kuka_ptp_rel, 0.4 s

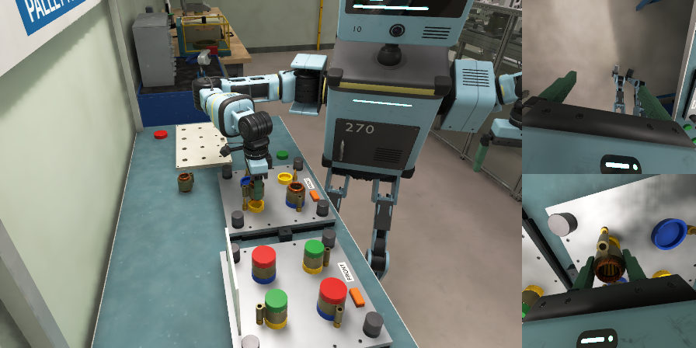R joints 111 68 -87 120 -90 92 -65, 416 -326 978, 0 0 -100, -89 -46 0, 48. L joints -5 123 46 123 121 -85 52, 373 294 1127, 0 0 -100, 0 -100 0, 110. Torso joints 444. Base. Camera 1223 -86 1589, -81 -22 -55, -27 96 0

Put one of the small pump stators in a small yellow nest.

R: PTP_REL {A1 -1.07, A2 0.00, A3 -0.42, A4 -0.19, A5 -1.05, A6 -1.03, A7 0.03}
R: GRIP(37.7)
